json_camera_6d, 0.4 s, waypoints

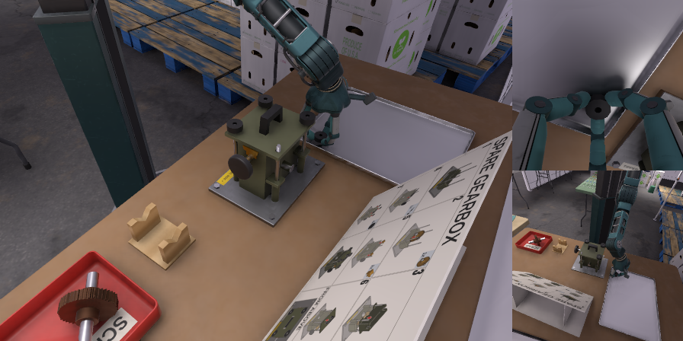R 162 -86 870, -1 71 70, -66 53 -54, 23, tips 0 -19 151, 17 10 151, -19 11 151. Base. Camera 571, 1 -71 -70
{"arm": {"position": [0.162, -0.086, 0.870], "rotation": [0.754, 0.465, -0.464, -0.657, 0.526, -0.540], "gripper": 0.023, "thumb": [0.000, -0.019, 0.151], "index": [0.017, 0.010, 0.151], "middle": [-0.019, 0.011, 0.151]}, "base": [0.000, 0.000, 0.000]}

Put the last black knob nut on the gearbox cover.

{"arm": {"position": [0.162, -0.098, 0.856], "rotation": [0.754, 0.465, -0.464, -0.657, 0.526, -0.540], "gripper": 0.008, "thumb": [0.000, 0.006, 0.137], "index": [-0.015, -0.008, 0.127], "middle": [0.015, -0.009, 0.126]}, "base": [0.000, 0.000, 0.000]}
